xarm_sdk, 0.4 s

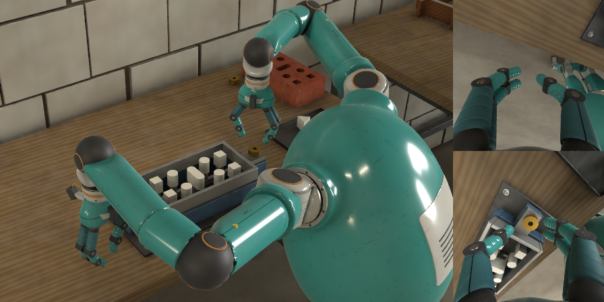R 323 -131 979, 0 0 -100, -97 -24 0, 49, tips 0 -33 146, 12 33 146, -12 32 146. L 347 460 1029, -1 0 -100, -15 -99 0, 24, tips 0 21 146, 12 -20 146, -12 -20 147. Base. Camera -391 1312 2059, 39 -72 -58, -87 -49 2
right.set_servo_cartesian([322.6, -130.8, 979.1, -180.0, 0.0, -75.8])
right.set_gripper_position(328)
right.move_thumb(0.0, -33.3, 145.6)
right.move_index(11.5, 32.7, 146.2)
right.move_middle(-11.5, 32.3, 146.4)
left.set_servo_cartesian([346.6, 459.5, 1028.9, 179.8, 0.4, -8.9])
left.set_gripper_position(160)
left.move_thumb(0.0, 20.9, 145.7)
left.move_index(11.5, -19.9, 146.4)
left.move_middle(-11.5, -19.9, 146.5)
base.move(0.0, 0.0, 0.0)

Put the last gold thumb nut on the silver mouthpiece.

right.set_servo_cartesian([350.8, -172.8, 993.4, -179.9, 0.1, -58.3])
right.set_gripper_position(329)
right.move_thumb(0.0, -33.8, 145.5)
right.move_index(11.5, 33.3, 146.2)
right.move_middle(-11.5, 32.4, 146.3)
left.set_servo_cartesian([346.5, 459.0, 1029.1, 179.8, 0.4, -8.9])
left.move_thumb(0.0, 20.6, 144.9)
left.move_index(11.5, -20.7, 145.8)
left.move_middle(-11.5, -20.8, 145.9)
